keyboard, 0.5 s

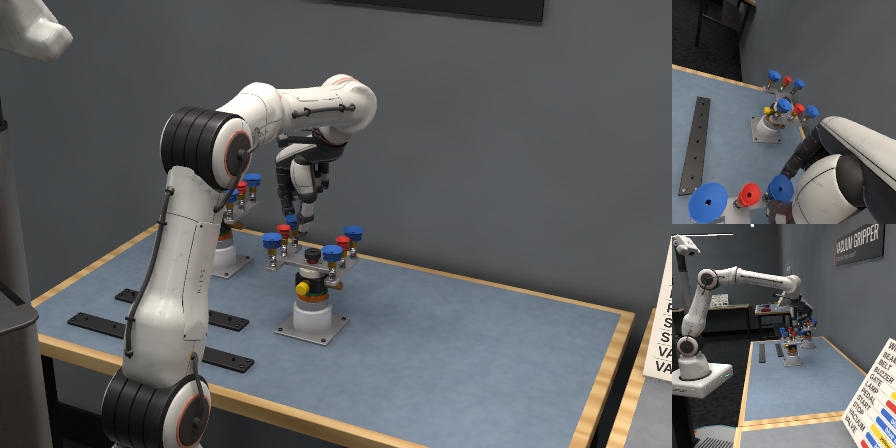R -64 726 1643, -2 100 -5, -48 3 88, 11, tips 22 44 177, 22 89 178, 9 63 90, -14 61 80, -30 59 73. Camera 917, 1 41 91, 100 -1 0

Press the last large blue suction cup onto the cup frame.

> a1 r1 x2 thumb -1 -3 1 index 0 3 0 middle 0 -1 4 ring 0 -2 4 little 0 -2 3
